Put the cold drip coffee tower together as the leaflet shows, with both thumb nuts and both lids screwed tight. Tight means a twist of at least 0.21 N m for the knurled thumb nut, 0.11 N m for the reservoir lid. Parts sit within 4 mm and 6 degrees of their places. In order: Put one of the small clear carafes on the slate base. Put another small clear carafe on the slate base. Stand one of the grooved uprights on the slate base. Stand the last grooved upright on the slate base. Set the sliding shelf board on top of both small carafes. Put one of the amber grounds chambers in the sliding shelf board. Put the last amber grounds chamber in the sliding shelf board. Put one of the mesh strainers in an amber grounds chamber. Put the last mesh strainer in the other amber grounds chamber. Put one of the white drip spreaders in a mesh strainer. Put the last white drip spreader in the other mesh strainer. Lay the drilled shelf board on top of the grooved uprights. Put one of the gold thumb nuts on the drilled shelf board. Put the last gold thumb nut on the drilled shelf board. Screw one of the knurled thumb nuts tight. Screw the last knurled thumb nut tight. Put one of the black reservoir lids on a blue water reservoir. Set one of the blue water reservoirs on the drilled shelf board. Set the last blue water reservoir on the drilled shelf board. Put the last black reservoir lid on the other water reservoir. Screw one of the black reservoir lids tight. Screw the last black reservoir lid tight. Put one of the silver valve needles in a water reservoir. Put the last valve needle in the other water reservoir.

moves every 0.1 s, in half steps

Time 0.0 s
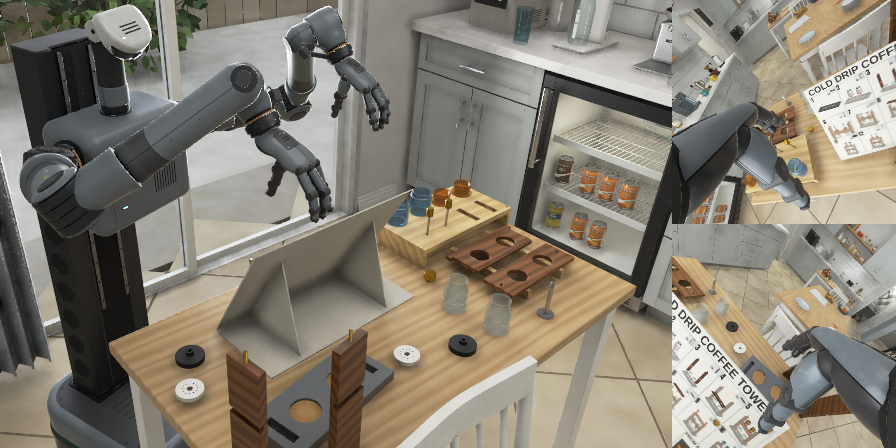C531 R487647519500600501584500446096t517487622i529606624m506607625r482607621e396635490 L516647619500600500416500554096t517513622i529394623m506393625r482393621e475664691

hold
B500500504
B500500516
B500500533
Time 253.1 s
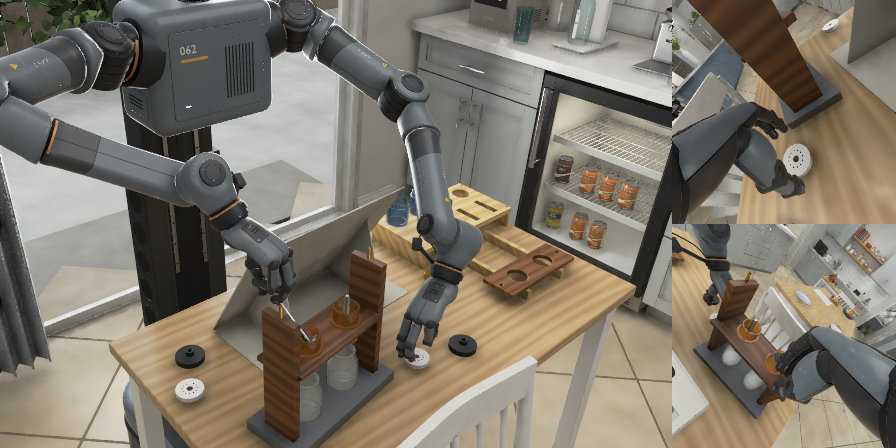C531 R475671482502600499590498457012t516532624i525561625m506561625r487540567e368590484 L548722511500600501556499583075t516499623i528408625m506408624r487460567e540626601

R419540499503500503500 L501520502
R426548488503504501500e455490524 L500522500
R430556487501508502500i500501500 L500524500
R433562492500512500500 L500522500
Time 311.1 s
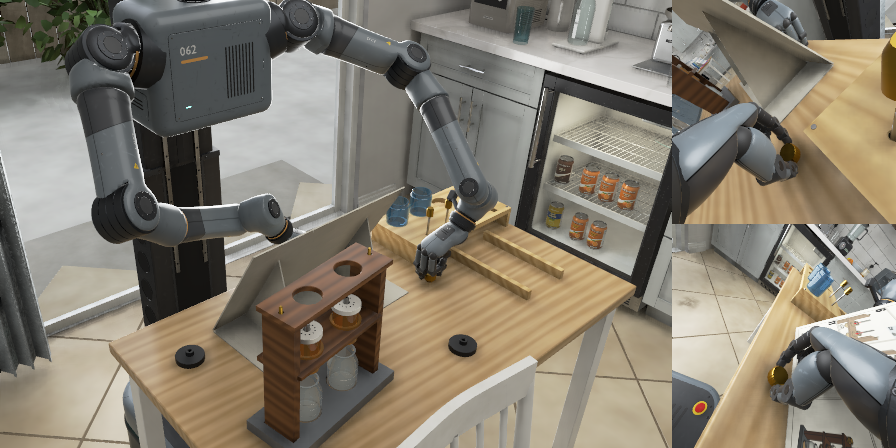C531 R485729584500600500584500554015t517524624i525568625m506544575r487540567e413648504 L564729582501600501587499550015t517477624i525434625m506456575r487460567e545620639

Rt500507498i499492497m500500498r500500498 Lt501486496i499514495m500500497r500500497
Rt501513497i499486496m500500497r500500497 Lt502484496i499516495m500500497r500500497
Rt502516496i499485495 Lt503484496m500500497r500500497
Ri499486496m500500497r500500497 Lm500500497r500500497
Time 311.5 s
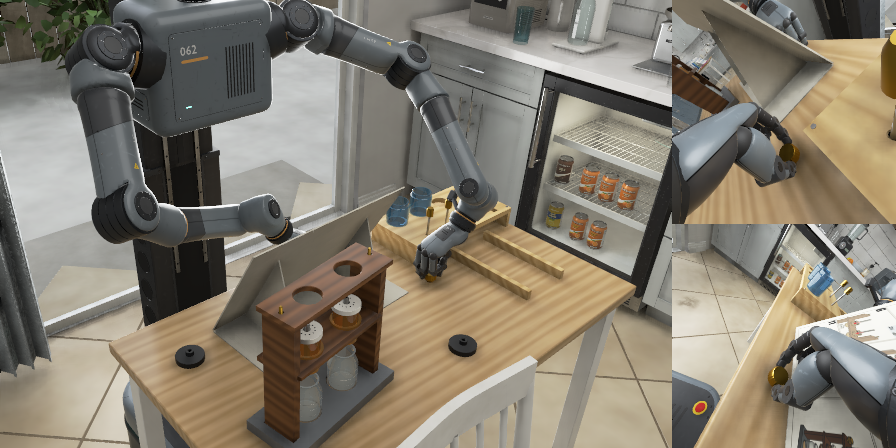C531 R485729583500600500584500554013t516525623i525565624m506544572r487540564e413648504 L564729582501600501587499550012t515475623i525436625m506456571r487460563e545620639

Ri499486496m500500497r500500497 Lm500500497r500500497
Rm500500497r500500497 Lm500500497r500500497
Rt503510498i499490497m500500497r500500497
Rt503505499i500493498m500500497r500500497 Lt504485497m500500497r500499497
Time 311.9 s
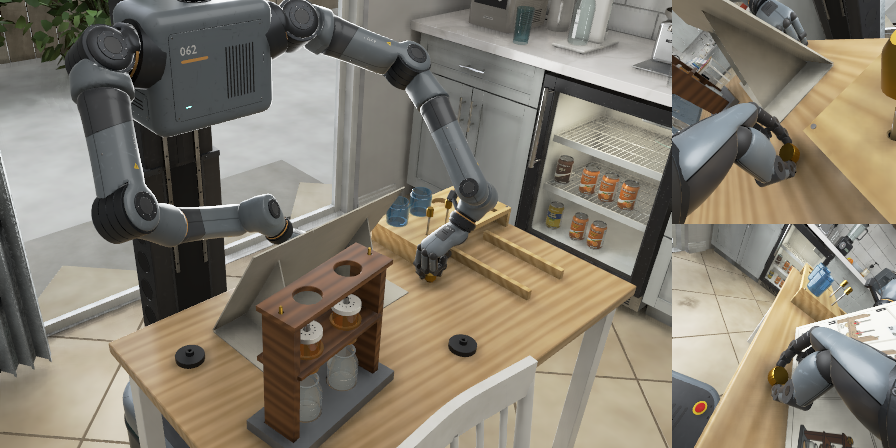C531 R485729583500600500584500554013t516526623i525566625m506544569r487540560e413648504 L564729582501600501587499550012t515475623i525436625m506456568r487460560e545620639

Rm500500497
Rt502506499m500500497r500501498 Lm500500497r500499498
Ri499494499
hold
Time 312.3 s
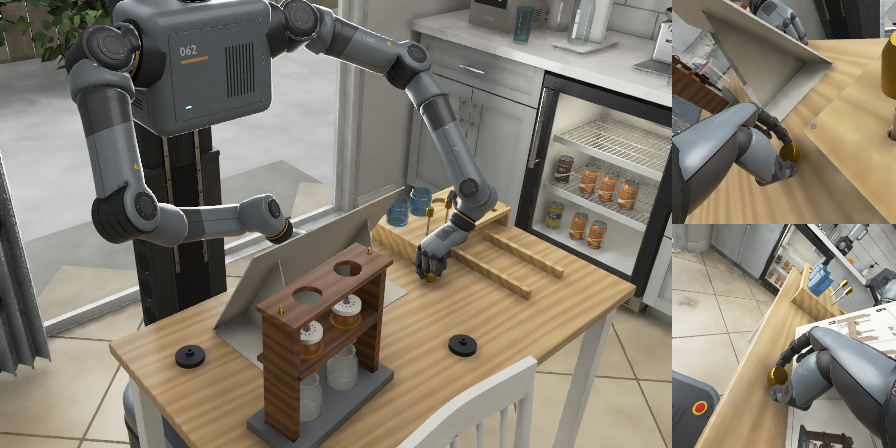C531 R485729584500600500584500554014t517524623i525566625m506544565r487541558e413648504 L564729582501600500587499550012t515475623i525436625m506456564r487459557e545620639

Rm500501499r500501499 Lm500499499r500499499
hold
hold
hold
R500496500 L500496500
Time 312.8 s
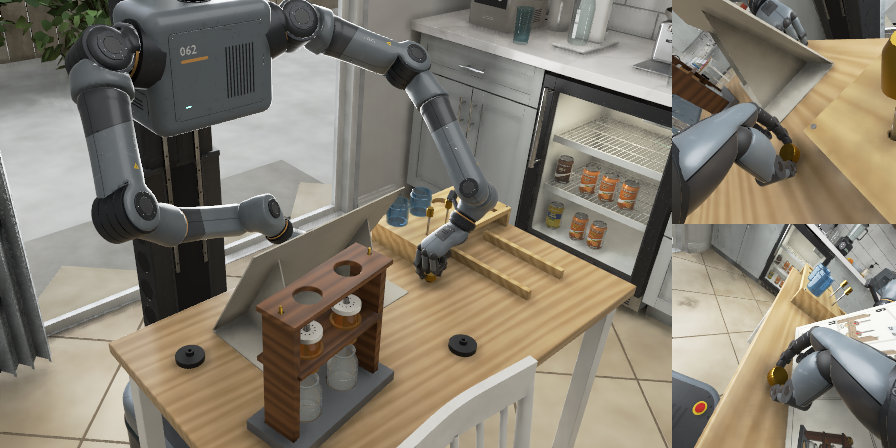C531 R485729584500600500584500554014t517525623i525566625m506545564r487542557e413648504 L564729582501600501587499550013t515475623i525436625m506455564r486458557e545620639

R501492502 L502492499t505484496r500499500
R499488503 L502486499
R498484501 L500484500
R500484500 L500484500e505484502
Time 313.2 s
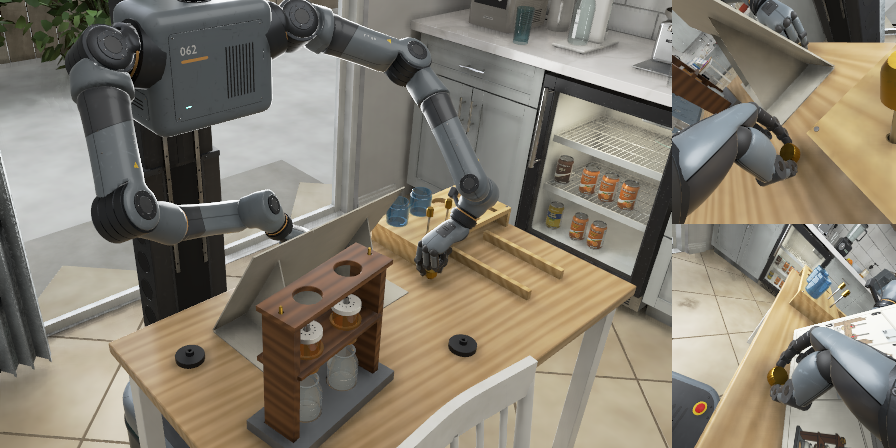C531 R485727584500600500584500554014t517525623i525566625m506545564r487542557e413647504 L564726582501600500587499550013t517475623i525435625m506455564r486457557e546619640

R500486500t501508499i500492498r500501500 L500486500
Rt501509498i499491497
Rt501511498i499489497m500500499
Rt501512497i499488496
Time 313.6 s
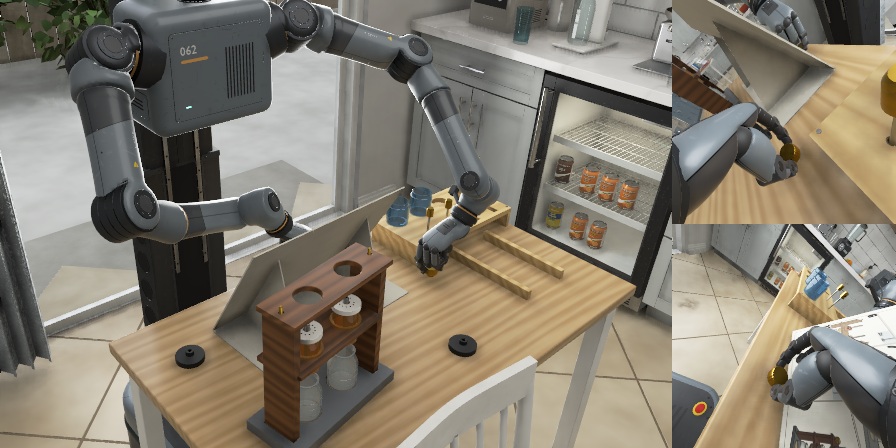C531 R485725584500600500584500554014t516525623i525566625m506545564r486543557e413646503 L565725582501600500587499550013t517475623i525435625m506455564r486457557e546617640

Rt502514497i499487496r500500499
R500498500t503515496i499485495 L500498500
R500494500 L500494500
R500486500 L497488499
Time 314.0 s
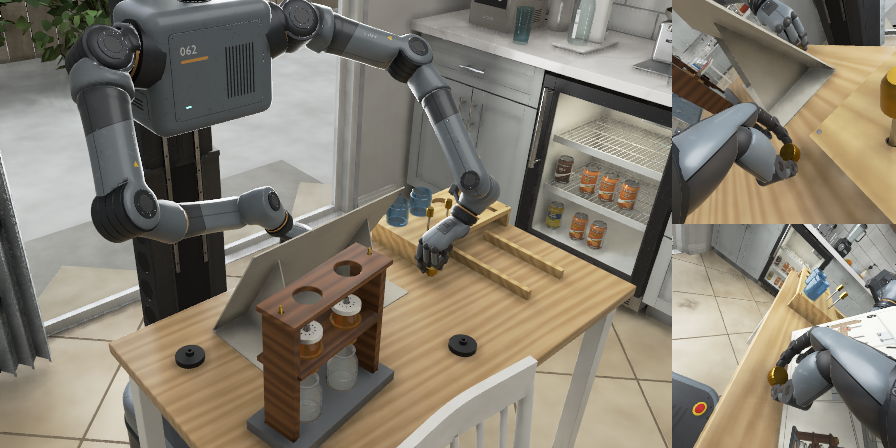C531 R485725584500600500584500554013t516526623i525565625m506545564r486543556e413646503 L565724582501600501587499550013t517475623i525435625m506455564r486457557e546616641

R498476501 L497480499
R496470501 L498472501
R482466498500504500500 L500464500
R467468490500510500500e471492483 L501458496
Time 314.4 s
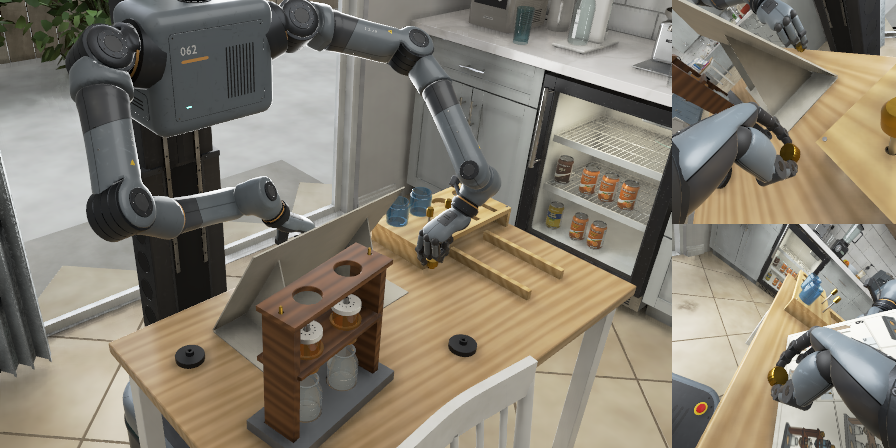C531 R482718583500600500585500552013t516526623i525565625m506545564r486543556e412644500 L564718582501600501587499550013t517475623i525435625m506455564r486457557e547613643

R449474482500516500500 L504452488500498500500
R436478476500520500500 L508446480500494500500
R429482468500524500500 L512444473500492500500
R428486459500528500500e404492491 L515442469500492500500
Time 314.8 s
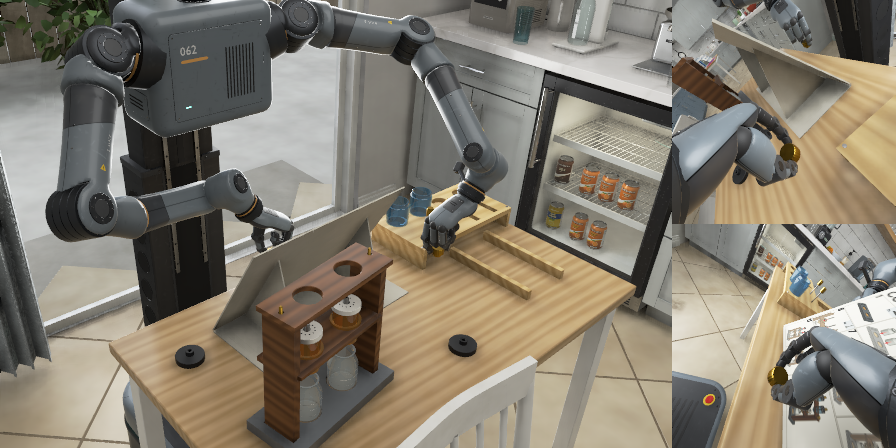C531 R469714577500600500593500538013t516526623i525565625m506545564r486543556e397644497 L566707578501600501585499553013t517475623i525435625m506455564r486457557e547607645

R432492452500530500500 L515442465498492501500
R439496447501532502500 L515444463498490501500e506474494
R442498444501532502500 L509444461500488500500
R446498443498532501500e420468503 L505444460500486500500
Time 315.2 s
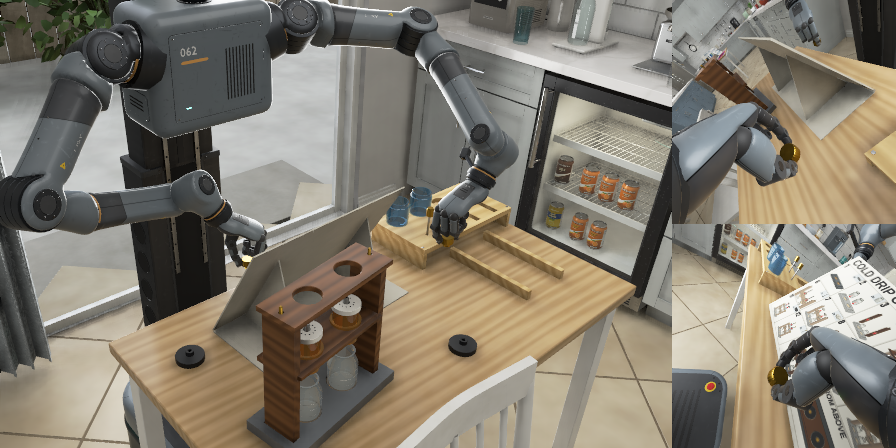C531 R456712565500600501599500515013t516526623i525565625m506545564r486543556e376640497 L569695570501600500580499560013t517475623i525435625m506455564r486457557e548602644

R447496445498532501500 L498446458500486500500
R444496443500532500500 L494446458500484500500
R443498441500532500500 L487450456500482500500
R445500441500532500500e439450509 L482454453498480501500
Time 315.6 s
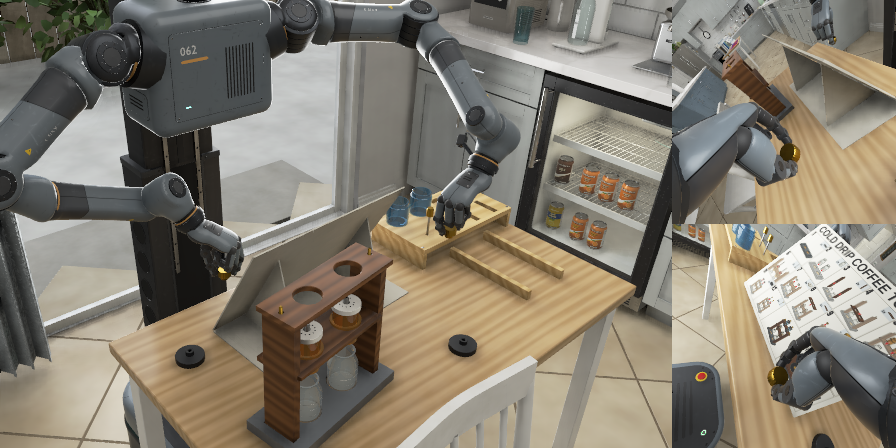C531 R444712553500600501600500490013t516526623i525565625m506545564r486543556e359630498 L567683560501600500572499570013t517475623i525435625m506455564r486457557e549597644

R450496431498530501500 L479456452498480501500
R454492423498530501500 L477454453500480500500
R465490419500528500500 L475456452500478500500
R475488418500524500500 L475456452498478501500
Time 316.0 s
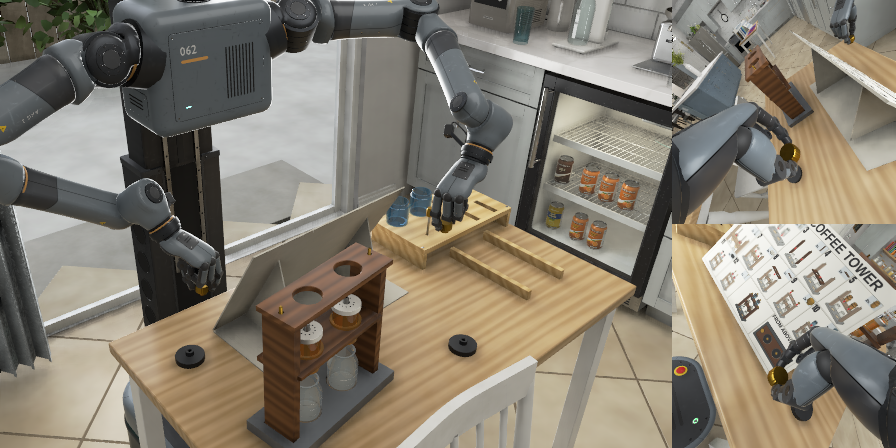C531 R435710536500600501595500469013t516526623i525565625m506545564r486543556e349617499 L562674550501600500560499580013t517475623i525435625m506455564r486457557e549593644

R485488414500520500500e488444491 L473458454498478501500
R492486412500518500500 L473458454500478500500e501478491
R499484411498516501500 L473460454500478500500
R502480415498516501500 L475456452500478500500
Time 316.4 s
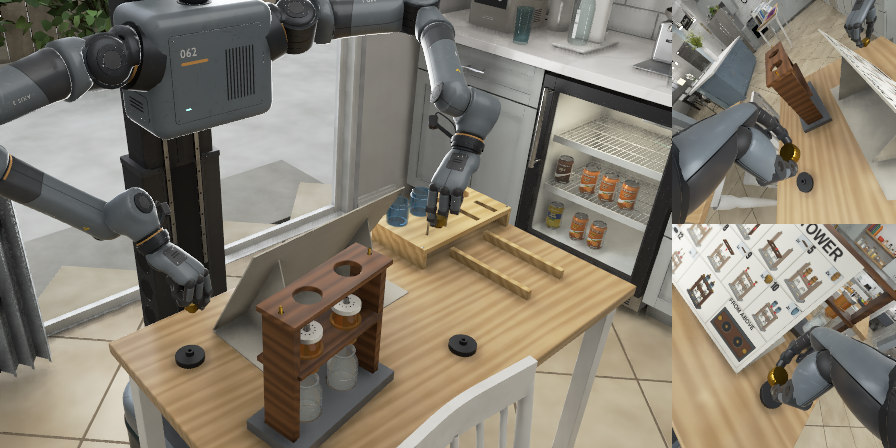C531 R434707517500600500590500457013t516526623i525565625m506545564r486543556e347605498 L556665540501600500546499589013t517475623i525435625m506455564r486457557e549589642

R506478415498514501500 L471458453498478501500
R510476414500512500500 L471458453498476501500
R513476415500510500500t504515497 L469462454500476500500
R518474417497508499500 L466466452500474500500
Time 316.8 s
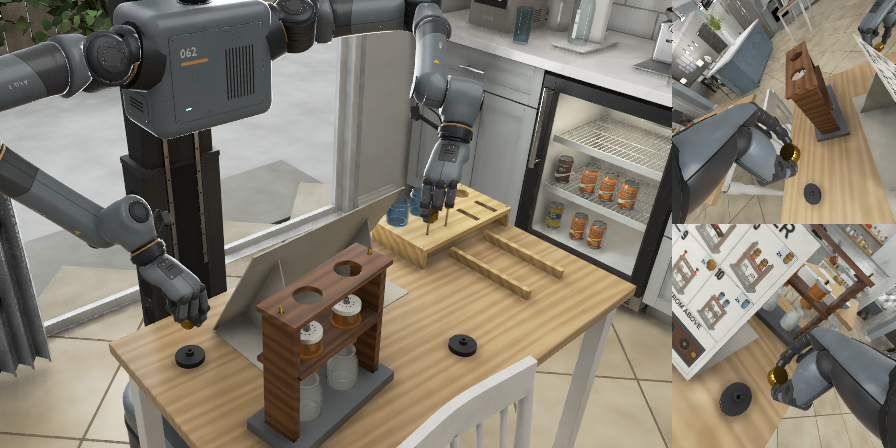C531 R436702499500600501586500449013t517526623i525565625m506545564r486543556e347597497 L550657529500600500529500596013t517475623i525435625m506455564r486457557e550587638

R522470418497506499500e509472490 L462468452498472501500
R525466419500506500500 L460472453498472501500
R527464420 L456476452500470500500
R531466425 L450484454500468500500
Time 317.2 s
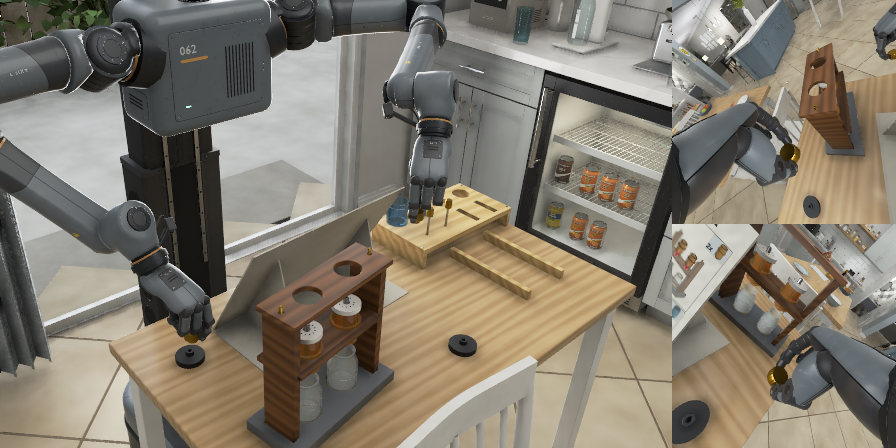C531 R441696484500600501585500447013t517525624i525565625m506545564r486543556e350592495 L542652520500600500511500599013t517475623i525435625m506455564r486457557e551587632

R535462426 L449486457498468501500
R536460428 L451492462498468501500
R536454432 L455496467500470500500
R533446437498498501500 L458498470500472500500
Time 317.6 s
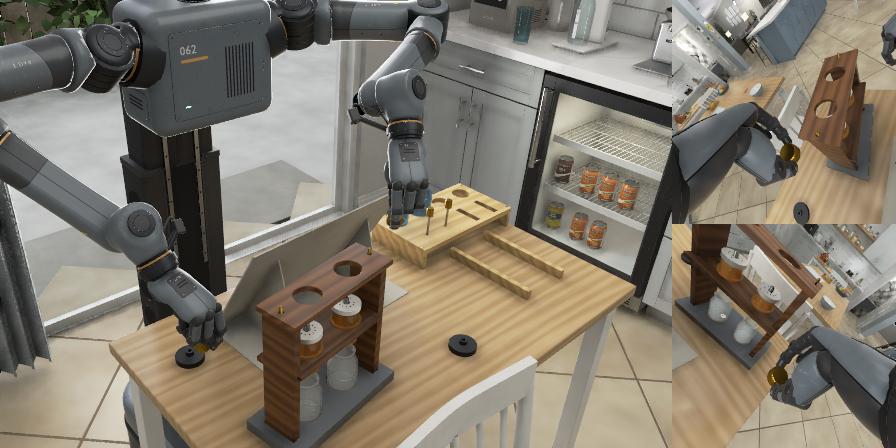C531 R450686466500600501585500447013t517525624i525565625m506545564r486543556e354589492 L530650511500600500485500599013t517475623i525435625m506455564r486457557e552591623

R530438447498494501500 L463498473500476500500
R529430456500494500500 L465498474498480501500
R528426465500492500500 L469502479500484500500
R528420471500492500500 L473506482500488500500
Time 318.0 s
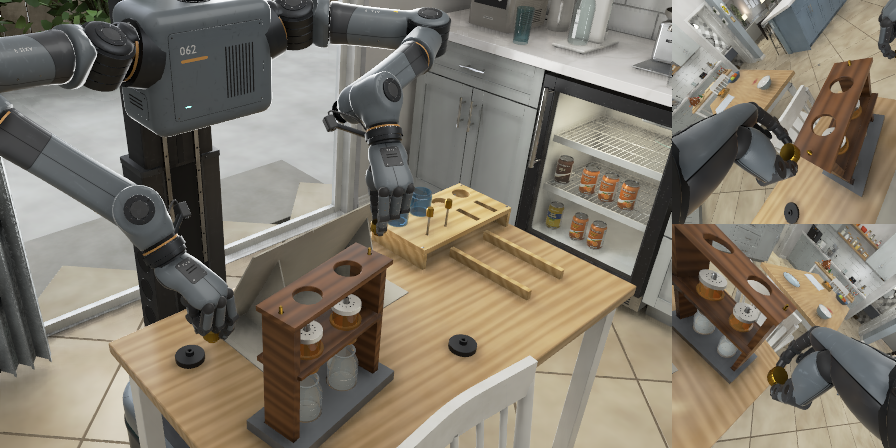C531 R456671457500600500588500452013t517525624i525565625m506545564r486543556e357583491 L523650505500600500471500596013t517475623i525435625m506455564r486457557e552594614

R526416476500490500500e509462501 L480508486
R524416479500490500500 L485510488499498498500
R531422481498490501500 L491510493
R542432487500488500500 L494508496
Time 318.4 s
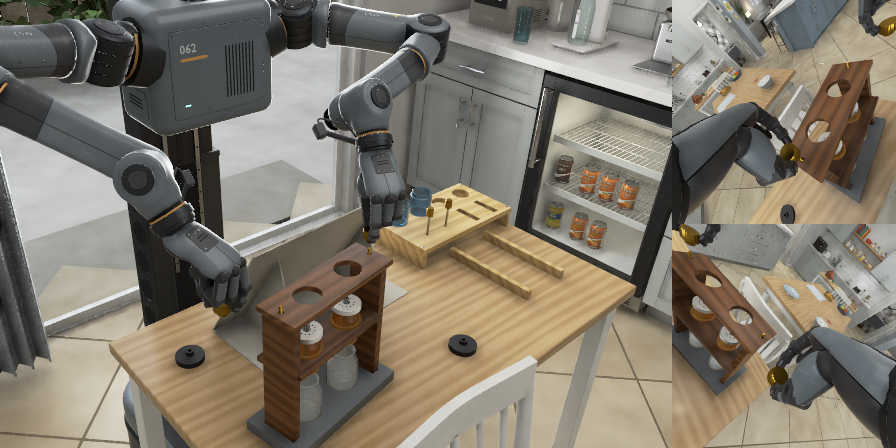C531 R462654453500600500591500459013t517525624i525565625m506545564r486543556e359576490 L520652503501600500469500595013t517475623i525435625m506455564r486457557e551597609

R554450496500488500500
R559474505500488500500
R556492510500490500500
R552500509500492500500 Lt502485496
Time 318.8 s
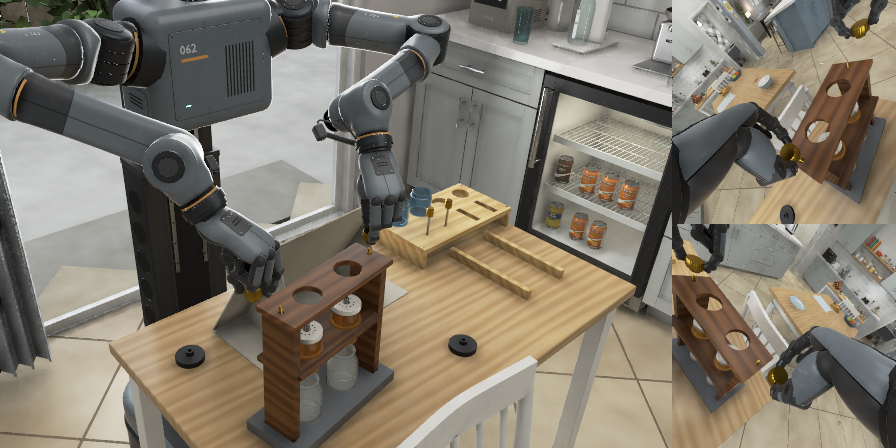C531 R474649454500600500594500467013t517525624i525565625m506545564r486543556e367576486 L520652503501600500469500595013t517475623i525435625m506455564r486457557e551597609

R544506510500492500500e539504484
R536508513500494500500
R526510514
R519510517499498498500
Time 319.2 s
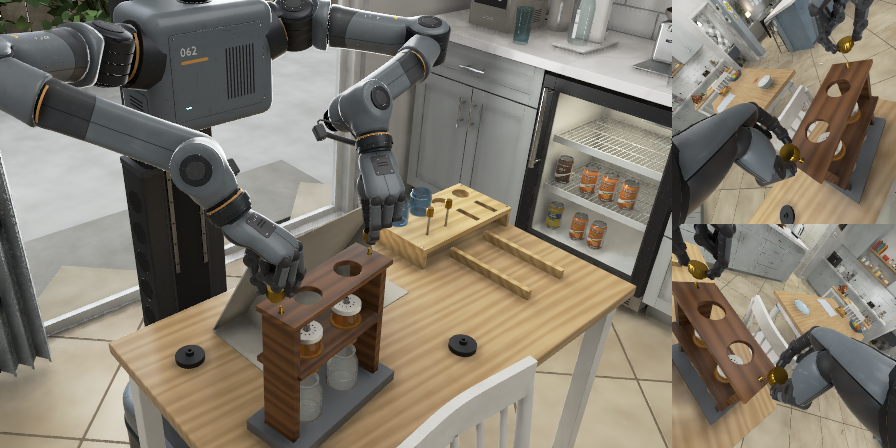C531 R482651456500600501595500470013t517525624i525565625m506545564r486543556e374578483 L520652503500600500470500595013t516475623i525435625m506455564r486457557e551597609

R512510515
R506508511
hold
hold
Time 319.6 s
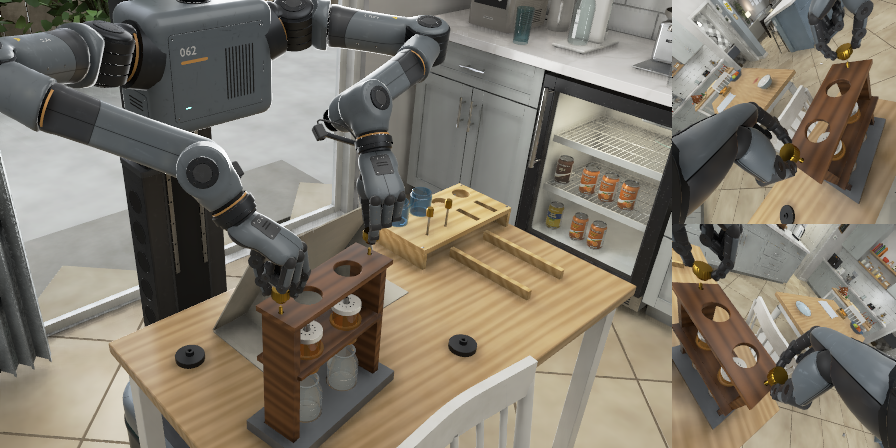C531 R483653458500600500596500471013t517525624i525565625m506545564r486543556e375579482 L520652503501600500470500595013t516475623i525435625m506455564r486457557e551597609

hold
R501500502 L498502501
R501504502501500502500 L498506501
R499506503 L498508501497500499500
R499508503 L498508501t504485496
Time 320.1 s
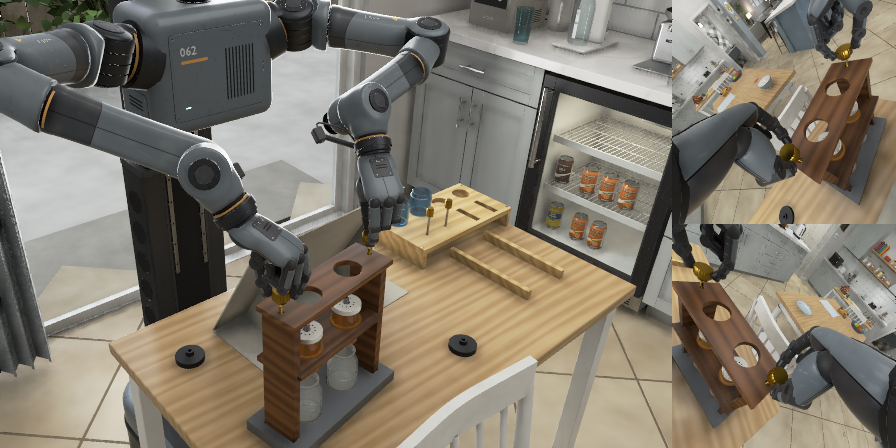C531 R483654458500600501596501471013t517525624i525565625m506545564r486543556e375579482 L520654503501600499469501595013t516475623i525435625m506455564r486457557e551598609

R499508503 L498506501497500499500
R501506502 L498504501497500499500
R501506502499500503500 L498502501497500499500
R500504500
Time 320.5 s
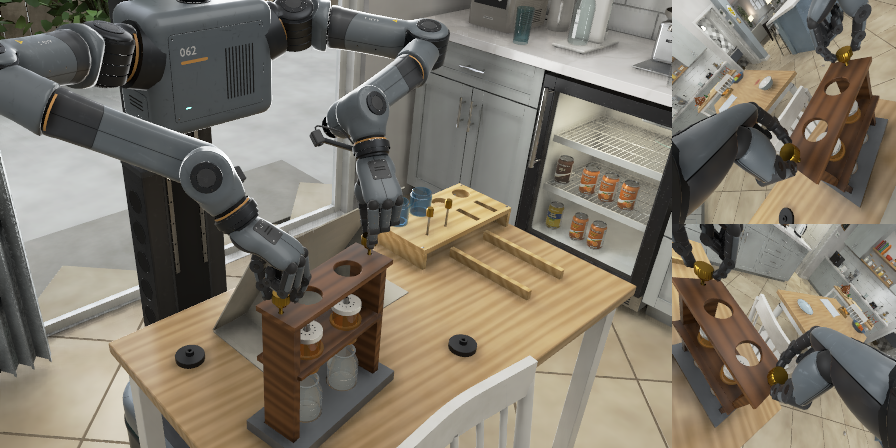C531 R483655459499600500596501471013t517525624i525565625m506545564r486543556e376580482 L520655503502600497469503595013t516475623i525435625m506455564r486457557e551599610

R500502500500500500500
hold
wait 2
L501500502
hold
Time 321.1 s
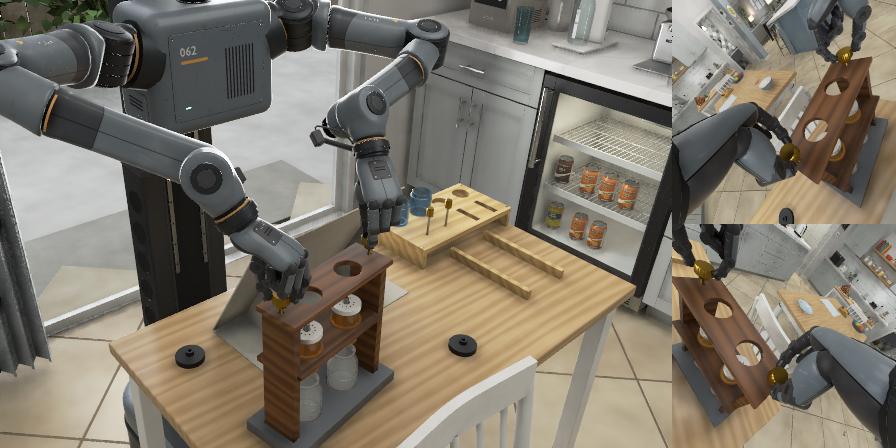C531 R483656458499600500596501471013t517525624i525565625m506545564r486543556e376580482 L520655503502600497469503595013t516475623i525435625m506455564r486457557e551600610

L501502502
L499502503
L499504503
L500504500
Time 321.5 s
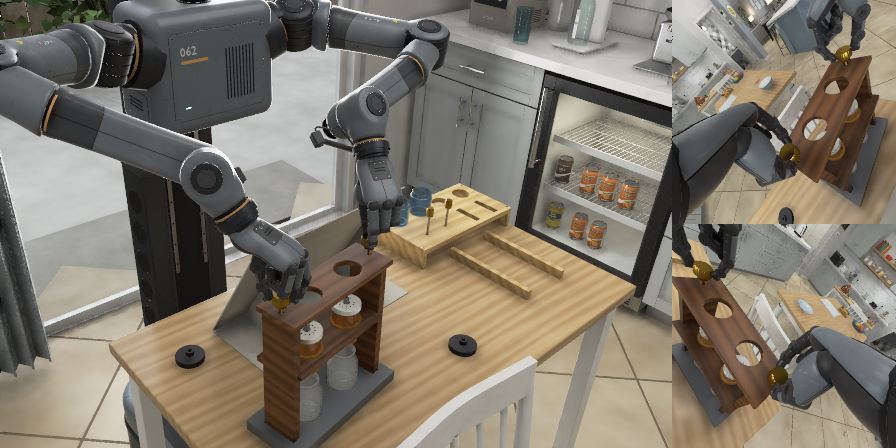C531 R483656458499600500596501471013t517525624i525565625m506545564r486543556e376580482 L520655503502600497469503595013t516475623i525435625m506455564r486457557e551600610

L500504500
L500504500
L498504501
L499504503
